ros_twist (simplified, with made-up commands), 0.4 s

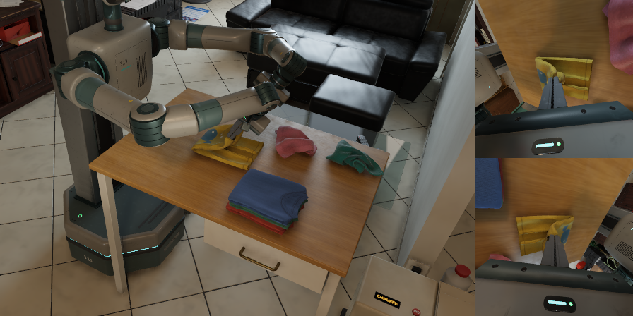R 578 -60 888, -48 24 -84, -87 -5 49, 2. L 569 78 884, -48 -24 -84, 86 5 -50, 2. Base. Camera 1074 -1150 1728, -31 72 -62, 89 45 7

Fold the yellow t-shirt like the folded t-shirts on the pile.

right_twist: {linear: {x: 0.070, y: 0.002, z: -0.086}, angular: {x: 0.00, y: 0.32, z: 0.00}}
right_gripper: {position: 0.000}
left_twist: {linear: {x: 0.072, y: 0.000, z: -0.080}, angular: {x: 0.01, y: 0.34, z: 0.00}}
left_gripper: {position: 0.000}
cmd_vel: {linear: {x: 0.000, y: 0.000}, angular: {z: 0.000}}
